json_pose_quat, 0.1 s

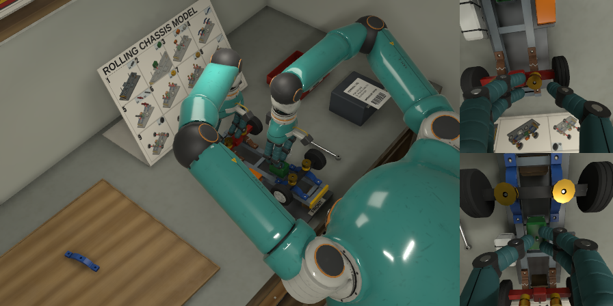R 390 -53 110, 1 1 -100, -8 100 1, 6, tips 0 -12 145, 12 11 147, -12 11 147. L 528 -8 132, 0 0 -100, 9 100 0, 28, tips 0 23 145, 12 -22 147, -12 -23 147. Base. Camera -258 808 1315, 46 -49 -74, -73 -68 -1
{"right": {"position": [0.390, -0.053, 0.110], "rotation": [0.003, -0.041, 0.999, 0.004], "gripper": 0.006, "thumb": [0.000, -0.012, 0.145], "index": [0.012, 0.011, 0.147], "middle": [-0.012, 0.011, 0.147]}, "left": {"position": [0.528, -0.008, 0.132], "rotation": [0.002, -0.047, -0.999, 0.001], "gripper": 0.028, "thumb": [0.000, 0.023, 0.145], "index": [0.012, -0.022, 0.147], "middle": [-0.012, -0.023, 0.147]}, "base": [0.000, 0.000, 0.000]}

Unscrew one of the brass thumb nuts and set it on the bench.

{"right": {"position": [0.390, -0.054, 0.098], "rotation": [0.000, -0.041, 0.999, 0.001], "gripper": 0.028, "thumb": [0.000, -0.023, 0.149], "index": [0.012, 0.025, 0.151], "middle": [-0.012, 0.018, 0.149]}, "left": {"position": [0.530, -0.009, 0.131], "rotation": [0.002, -0.274, -0.962, 0.001], "gripper": 0.030, "thumb": [0.000, 0.024, 0.146], "index": [0.012, -0.024, 0.147], "middle": [-0.012, -0.024, 0.147]}}
